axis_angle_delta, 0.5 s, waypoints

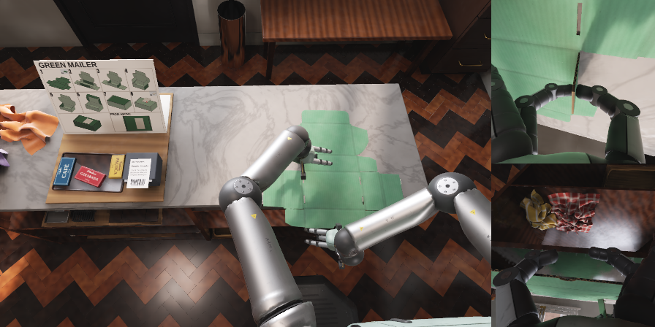R 395 -9 815, 43 -10 -90, -4 99 -13, 39, tips 0 -29 129, 23 102 129, 0 28 131, -23 102 129. L 667 87 896, 22 -25 -94, 11 97 -23, 0, tips 0 12 130, 23 -101 131, 0 -6 131, -23 -101 131. Base. Camera 200 338 1940, 40 -2 -92, -4 -100 1

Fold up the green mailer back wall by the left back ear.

right position: 0.0 0.0 0.0; thumb: 0.0 0.0 0.1; index: 0.0 0.0 0.0; middle: 0.0 0.0 0.0; ring: 0.0 0.0 0.0
left position: -0.2 -0.2 0.3; thumb: 0.0 -0.9 -0.6; index: 0.0 1.0 0.8; middle: 0.0 1.6 -1.0; ring: 0.0 1.0 0.8
base: 0.0 0.0 0.0
